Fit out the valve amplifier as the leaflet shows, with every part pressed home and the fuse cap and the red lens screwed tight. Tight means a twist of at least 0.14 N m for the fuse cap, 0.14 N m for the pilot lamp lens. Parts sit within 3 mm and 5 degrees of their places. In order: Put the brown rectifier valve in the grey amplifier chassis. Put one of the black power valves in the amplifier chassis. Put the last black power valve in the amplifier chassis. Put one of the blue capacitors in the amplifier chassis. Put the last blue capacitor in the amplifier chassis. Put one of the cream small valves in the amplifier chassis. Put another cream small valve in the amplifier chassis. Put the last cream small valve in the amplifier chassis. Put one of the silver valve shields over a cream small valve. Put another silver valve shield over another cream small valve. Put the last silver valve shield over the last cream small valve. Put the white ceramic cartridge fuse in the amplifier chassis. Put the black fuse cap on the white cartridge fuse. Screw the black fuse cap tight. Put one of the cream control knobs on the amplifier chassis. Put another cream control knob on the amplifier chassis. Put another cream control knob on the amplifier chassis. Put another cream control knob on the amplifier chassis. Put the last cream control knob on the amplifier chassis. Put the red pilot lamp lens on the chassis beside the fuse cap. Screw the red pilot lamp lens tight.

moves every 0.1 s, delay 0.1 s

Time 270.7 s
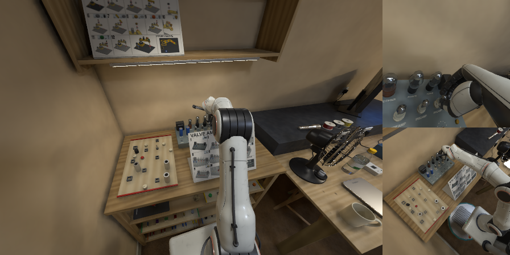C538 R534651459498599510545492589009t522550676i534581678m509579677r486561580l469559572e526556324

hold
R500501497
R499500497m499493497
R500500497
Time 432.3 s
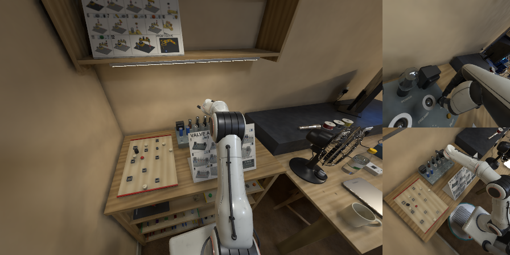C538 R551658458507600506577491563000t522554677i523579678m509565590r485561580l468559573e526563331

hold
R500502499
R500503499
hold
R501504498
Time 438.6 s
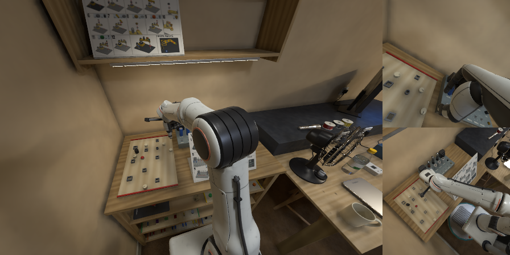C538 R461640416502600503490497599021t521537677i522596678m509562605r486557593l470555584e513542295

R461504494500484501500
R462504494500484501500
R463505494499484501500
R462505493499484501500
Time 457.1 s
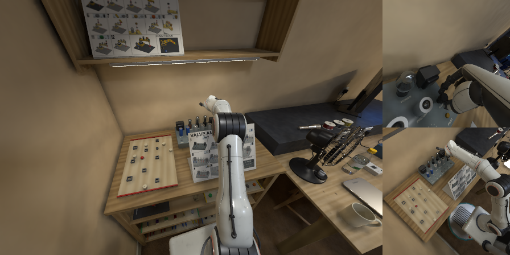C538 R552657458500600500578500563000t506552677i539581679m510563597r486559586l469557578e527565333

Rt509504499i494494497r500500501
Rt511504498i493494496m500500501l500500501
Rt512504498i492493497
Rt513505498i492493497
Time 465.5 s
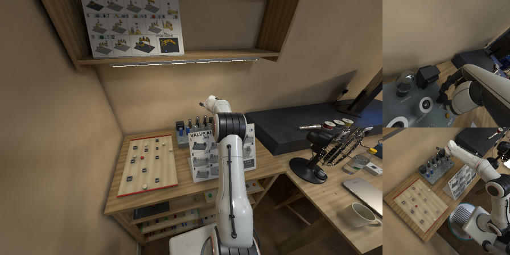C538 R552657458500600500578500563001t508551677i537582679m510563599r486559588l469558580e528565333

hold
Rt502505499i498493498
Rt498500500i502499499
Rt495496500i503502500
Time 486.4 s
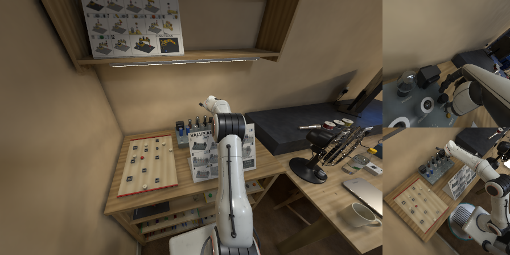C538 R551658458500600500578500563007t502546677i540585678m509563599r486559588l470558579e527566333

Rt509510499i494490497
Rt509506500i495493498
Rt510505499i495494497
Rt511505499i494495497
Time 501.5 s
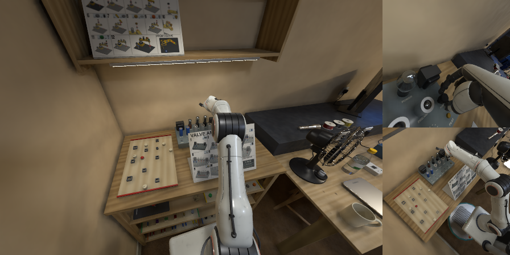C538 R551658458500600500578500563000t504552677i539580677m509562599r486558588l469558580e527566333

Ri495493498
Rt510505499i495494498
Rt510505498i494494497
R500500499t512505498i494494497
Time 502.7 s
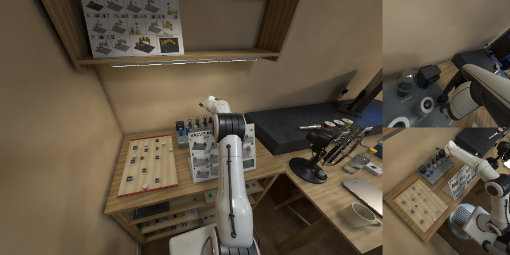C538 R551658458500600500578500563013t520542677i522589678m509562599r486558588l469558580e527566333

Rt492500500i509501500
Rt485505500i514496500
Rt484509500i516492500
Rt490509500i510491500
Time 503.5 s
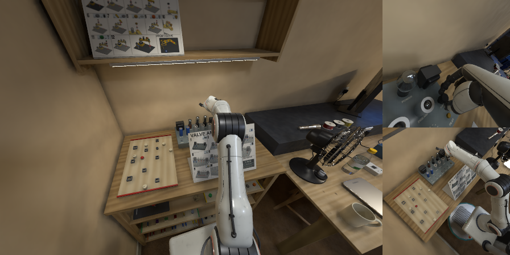C538 R551658458500600500578500563000t504552677i538579678m509562599r486558588l469558580e527566333

Rt510506499i495494497
Rt511505499i495494497
Rt512505499i494494497
Rt514505498i493495497
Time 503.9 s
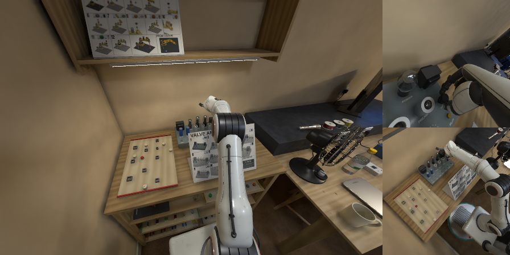C538 R551658458500600500578500563000t505551676i536580678m509562599r486558588l469558580e527566333

Rt516505498i492494497
Rt517506498i493493497
Rt516507498i494492497
hold
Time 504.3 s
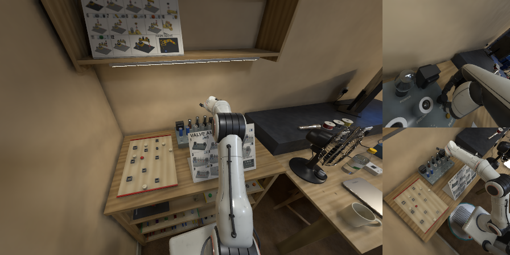C538 R552658458500600500578500563003t509549675i527584678m509562599r486558588l469558580e527566333

Rt510495501i497504500
Rt510491502i499507501
R496497501t508492501i500507500
Rt497497500i505503500
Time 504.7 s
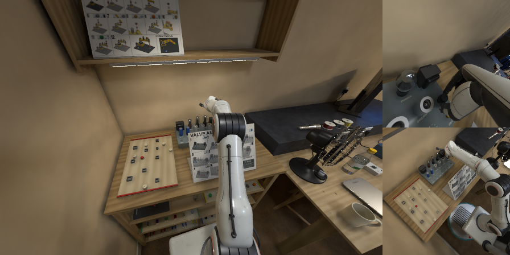C538 R551658458500600500578500563013t519541677i522589678m509562599r486558588l469558580e527566333

Rt488502500i512498500
Rt483507500i516494500
Rt486510500i513492500
Rt495510500i505491500
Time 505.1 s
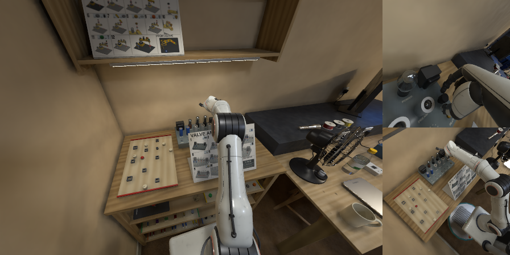C538 R551658458500600500578500563010t505544677i537587678m509562599r486558588l469558580e527566333

Rt504511499i497490498
Rt509511499i494488497
Rt510507500i495492498
Rt510505500i496493498
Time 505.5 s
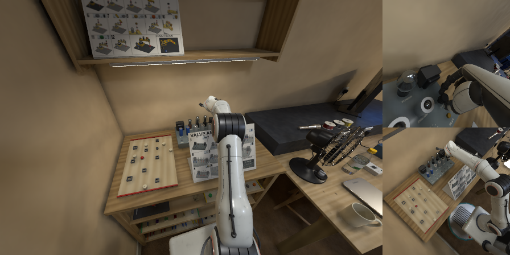C538 R551658458500600500578500563000t504552676i538579678m509562599r486558588l469558580e527566333

Rt510505499i495494497
Rt512505499i494494497
Rt513505499i493495497
Rt515505499i492494497
Rt516505498i492493497
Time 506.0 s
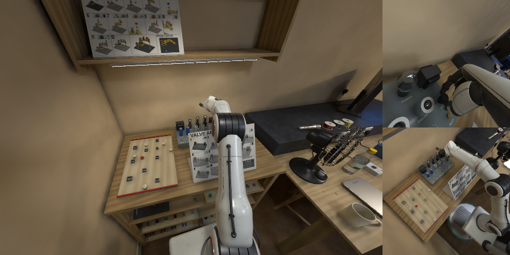C538 R552658458500600500578500563000t506551676i533582678m509562599r486558588l469558580e527566333

Rt516506498i493492497
Rt516507498
Rt512506499
Rt511500500i500498499
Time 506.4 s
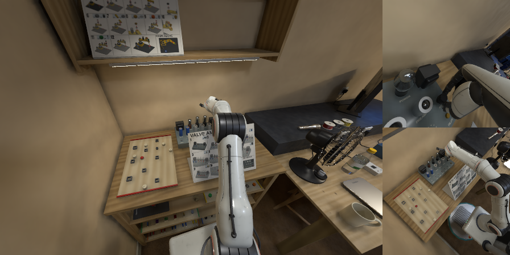C538 R552659458500600500578500563003t511549675i523584678m509562599r486558588l469558580e527566333

Rt510493501i499505500
Rt510491501i499508500
hold
hold
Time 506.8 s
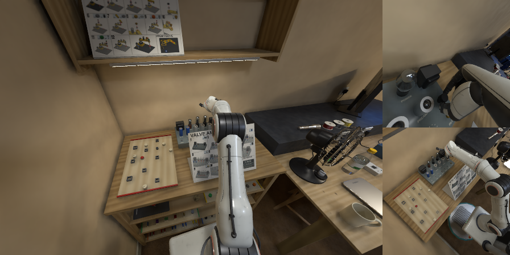C538 R551658458500600500578500563013t520542676i522589678m509562599r486558588l469558580e527566333

hold
hold
Rm500500501
Rt500501500i499501500m500499505r500500503l500499502
Rr500498505l501498504
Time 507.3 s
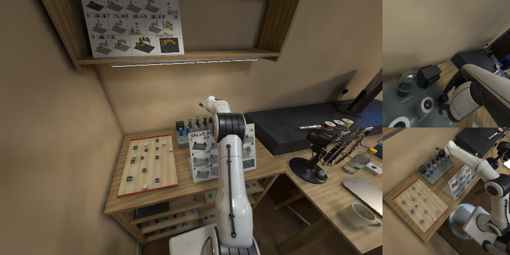C538 R551658458500600500578500563017t521539676i522592678m509562600r486558588l469558580e527566333

Rt500499500i499502500m499500503l501498504
Rm499501503r500500503l500500502
R500500499l500500501
hold
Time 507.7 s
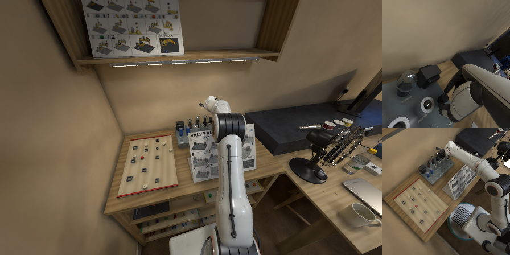C538 R551658458500600500578500563018t521539676i521595678m509562605r486557593l470556584e527566333

hold
hold
R500500499
hold
hold
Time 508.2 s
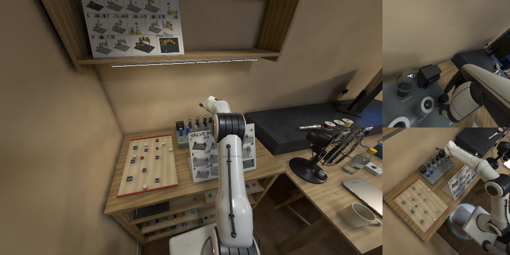C538 R551659458500600500578500563019t521538676i521595678m509562605r486557594l470556584e527566334

hold
R500499499
R500500499
hold
R500500499
hold
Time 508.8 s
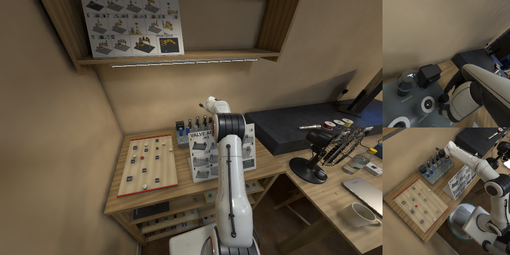C538 R551659458500600500578500563019t521538676i521595678m509562605r486557594l470556584e527566334

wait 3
R500498499
R500497499
R500496499
hold
R500497499
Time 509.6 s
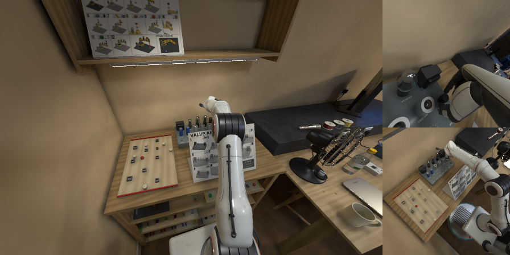C538 R552658458500600500578500563019t521538676i521595678m509562605r486557594l470556584e527566334

hold
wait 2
Rt500502500i500498500
Rt500504500i500496500
hold
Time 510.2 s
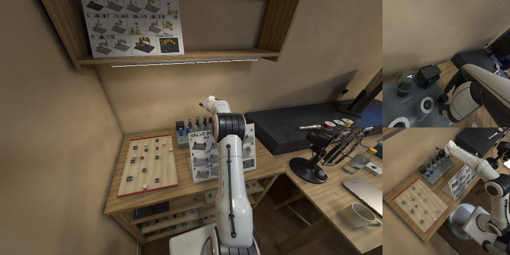C538 R552658458500600500578500563018t521539676i521595678m509562605r486557594l470556584e527566333

Rt500503500i500496500
Rt500498500i500496500
Ri500496500
Ri500495500
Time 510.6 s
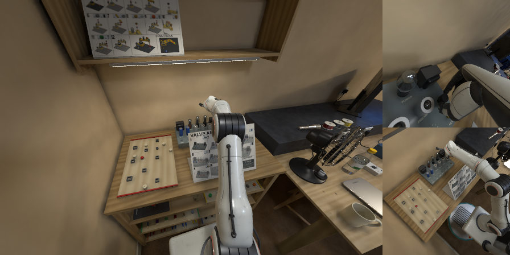C538 R551658458500600500578500563014t521541676i522591678m509562606r486557594l470556584e527566333

Ri500495500
Ri500498500
Rt500503500i500497499m500500499r500500499
Rt501507499i501494498m500500496r500500496l500500497
Rt501511498i501490497m500499495r500500496l501501496
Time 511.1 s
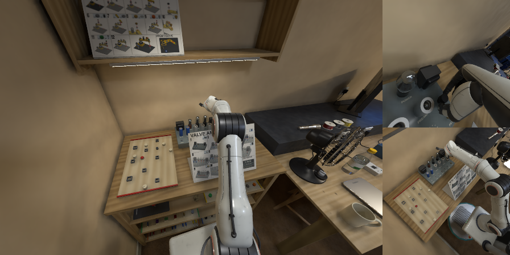C538 R552658458500600500578500563013t521540676i522587678m509562606r486557594l470556584e527566333

Rm500500495r500500496
Rt501510498i502489497m500500495r500500496l501501496
Rm500500496r500500496
Rm500500496r500501496l500501497
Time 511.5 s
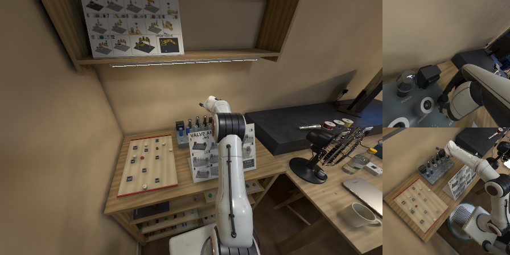C538 R552658458500600500578500563010t521542676i522586678m509562600r486557588l470557580e527566333

Rm500500496r500501496l500501497
hold
Rm500500496r500501496l500501497
Rm500500496l500501497
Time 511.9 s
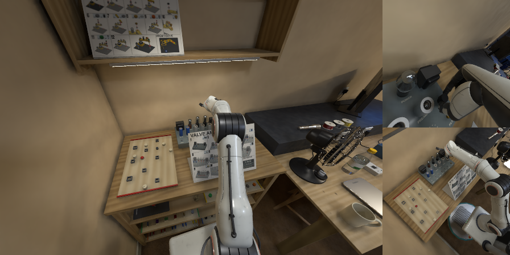C538 R552658458500600500578500563010t521543676i523586678m509563595r486558584l470558576e527566333

hold
Rm500501497r499502498l500501498
hold
hold
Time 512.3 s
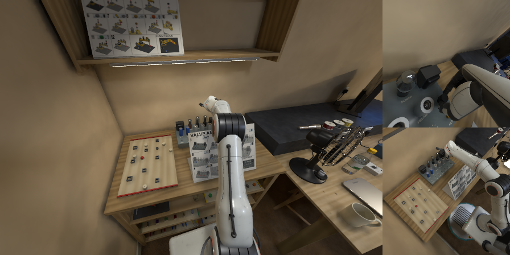C538 R552658458500600500578500563011t521543676i523586678m509563590r486560580l469559572e527566333

hold
hold
hold
hold
hold
R500499499
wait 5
Rt500505499i500494499
Rt499500500i500499500
Rt500499500i500501500
Rt500498500i500502500
Rt500498500
Rt500497500i500503500
hold
Rt501500500i499504500m500500503r500499502l500499502
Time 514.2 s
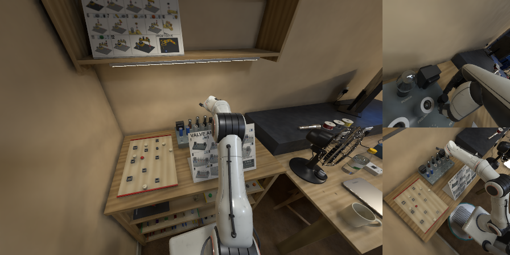C538 R552658458500600500578500563016t521539676i522589678m509564589r486560580l469560572e527566333

Rt500501500m500496506r500498506l501496504
Rm500498509r500498505l500498506
Rm500500505r500498509l501497505
Rm500500504l501499507
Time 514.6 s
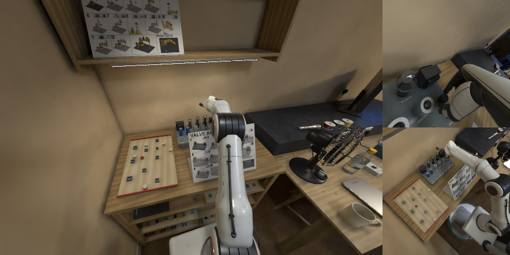C538 R552658458500600500578500563017t521539676i522593679m509561597r486558585l469557577e527566333

Ri500500499m500500503r500499506l501499506
Rr500500503l500501504
Rm500500503r500500502l500500502
Rm500500503
Rm500500503r500500501
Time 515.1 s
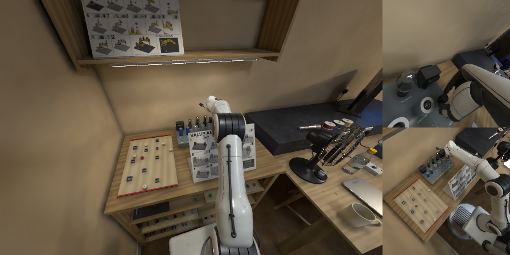C538 R552658458500600500578500563017t521539676i522594678m509561601r486557593l469556584e527566333

Rm499500503
Rm499501503l501500500
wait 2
R500499499500496500500m500501501
R500499499500488500500
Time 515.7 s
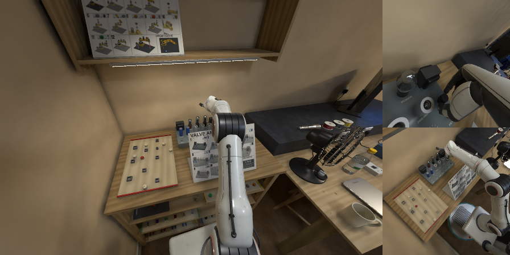C538 R552658458500600500577500563017t521539676i522594678m509561605r486557594l470555584e527566333

R500499499500482500500
R501498499501480500500
R501498499501481501500
R500498499501483501500
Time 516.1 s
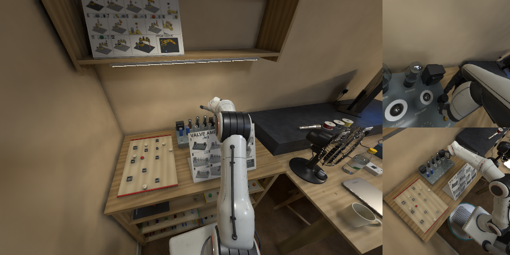C538 R552658458501600500558500581017t521539676i522594678m509562605r486557594l470555584e530563330

R501498499501486501500
R500498499501487501500
R501499499500488500500
R501499499500489500500
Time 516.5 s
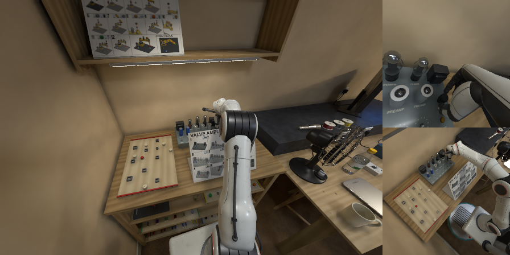C538 R551658458501600500539500592017t521539676i522594678m509562605r486557594l470555584e533561328

R500499499501488501500
R500499498501488501500
R501498499500488501500
R500498499500487501500
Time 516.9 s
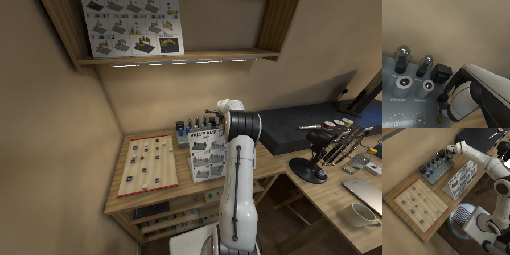C538 R552658458501600500522500598017t521539676i522594678m509562605r486557594l470555584e535561328

R500499499500487501500
R501499499501487501500
R500499499501487501500
R500499499500487501500
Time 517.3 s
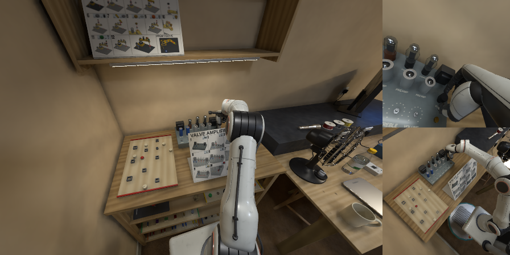C538 R552658458501600500505500600017t521539676i522594678m509562605r486557594l470555584e538561328

R500499499500487501500
R500499499500489501500
hold
hold
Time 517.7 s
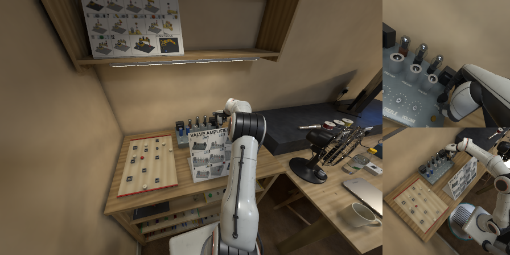C538 R552658458501600500485500599017t521539676i522594678m509562605r486557594l470555584e540563330

hold
R500499499500500500500
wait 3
Rt500505500i499496500
hold
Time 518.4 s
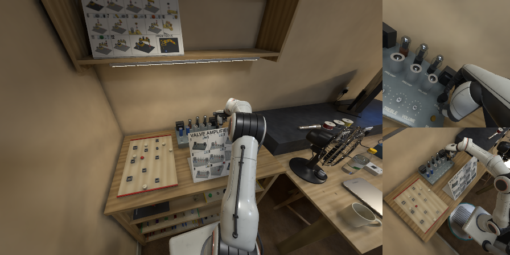C538 R552658458500600500485500599017t521539676i522594678m509562605r486557594l470555584e540564330

Ri500496500
Rt500501500i500495500
Rt500499500
Ri500495500
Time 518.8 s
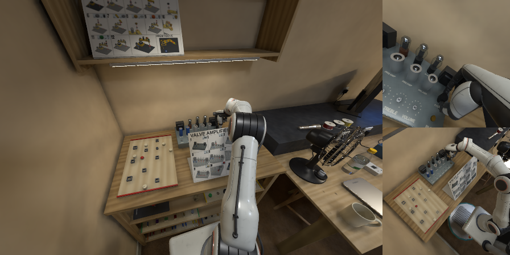C538 R552658458500600500485500599011t521543677i522589678m509562605r486557594l470555584e540564330

Rt500504499i500497499m500500499
Rt501509498i501493498m500500496r500501497l500501497
Rt501512497i502490496m500499495r500500496l501500496
Rm500500495r500500496l501501496
Rt501512497i502490497m500500495r500500496l501501496
Rm500500496r500500496
